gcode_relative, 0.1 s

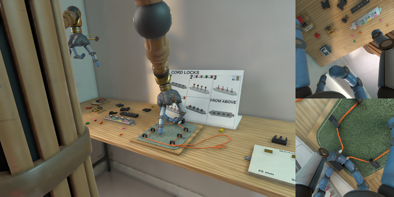R 561 -215 24, 0 -22 -98, 26 94 -21, 0, tips 0 -9 162, 140 0 161, 2 10 163, -71 0 179. L 578 341 344, 0 0 -100, 0 -100 0, 195, tips 0 110 179, 144 0 159, 0 -110 179, 26 0 114. Base. Camera -325 -431 419, 89 36 -27, 36 -93 -8

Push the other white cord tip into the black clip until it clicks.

T1 G91 G1 X-0.7 Y0.5 Z-0.3
